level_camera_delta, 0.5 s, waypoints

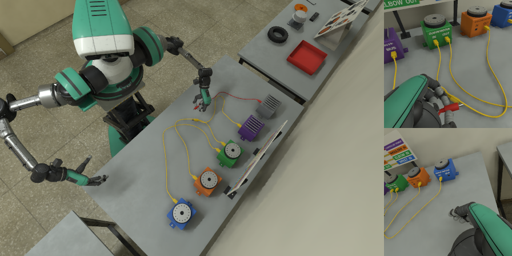R -351 1017 266, 47 57 68, 65 29 -70, 96, tips 15 -12 123, 21 106 124, 4 106 125, -13 107 122, -28 104 102. L 125 1131 673, -48 85 -23, -67 -19 71, 2, tips 17 -34 106, 19 -57 108, 7 -45 64, -10 -42 57, -22 -41 52. Base. Camera 1207, 8 90 43, 100 -9 0

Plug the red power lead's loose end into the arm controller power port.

R500500500t500500500 L593482500515437527498t500497499i501503498m500500500r500500500l500500500 B500500500
